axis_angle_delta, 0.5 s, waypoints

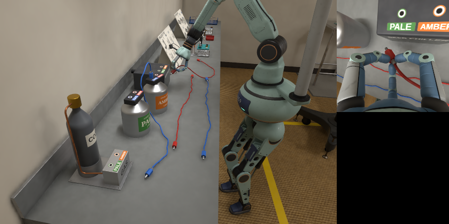R 436 -279 965, 49 17 -85, -61 -63 -47, 13, tips 0 -15 131, 13 6 132, -14 7 132. Base. Camera 687 1077 1516, -13 -84 -53, -99 15 1

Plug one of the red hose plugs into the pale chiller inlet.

position: 3.5 -1.3 4.9; rotation: -0.82 0.41 0.39 21.4; gripper: 0.0; thumb: 0.0 0.7 -0.4; index: -1.4 -0.6 -1.1; middle: 1.5 -0.6 -1.2
